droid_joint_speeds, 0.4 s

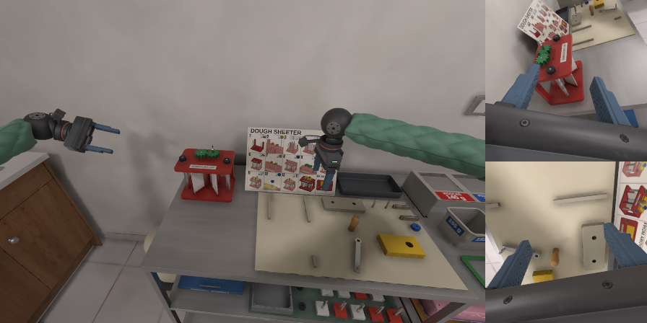R joints 73 72 -75 119 84 -91 -33, 650 -405 1087, 1 0 -100, 98 -18 1, 91. L joints 75 56 -75 81 152 -73 61, 853 299 1198, -11 -94 -31, -79 27 -55, 65. Torso joints 789. Base. Camera 150 -18 1564, 79 -16 -59, -20 -98 0

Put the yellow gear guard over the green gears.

[-0.21, 0.51, -0.02, 0.14, -0.02, 0.26, -0.25, 0.17, 0.00, -0.01, 0.00, -0.01, 0.00, 0.00, 0.00, 0.41, 0.000, 0.000, 0.000, 0.000]
